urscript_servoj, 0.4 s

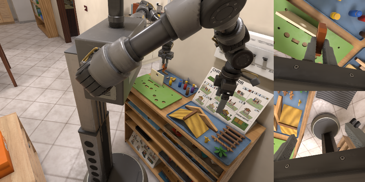R joints 133 -1 -136 98 -38 37 -165, 517 -60 410, 0 0 -100, -11 -99 0, 110. L joints 53 101 -79 124 -65 -13 3, 245 582 214, 4 8 -100, 95 -32 1, 15. Torso joints 933. Base. Camera 295 -685 862, -17 79 -59, 97 24 4
servoj([2.3206, -0.0247, -2.3771, 1.7175, -0.6607, 0.6390, -2.8738]) # right
rq_move(0) # right
servoj([0.9234, 1.7681, -1.3756, 2.1685, -1.1267, -0.2348, 0.0534]) # left
rq_move(220) # left
set_torso([0.933])
set_base([0.000, 0.000, 0.0000])

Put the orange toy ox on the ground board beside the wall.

servoj([2.3214, -0.0245, -2.3769, 1.7188, -0.6607, 0.6381, -2.8733]) # right
servoj([0.9138, 1.9728, -1.4732, 2.2814, -0.9986, -0.2604, 0.6970]) # left
rq_move(255) # left
set_base([0.000, 0.000, -0.0003])
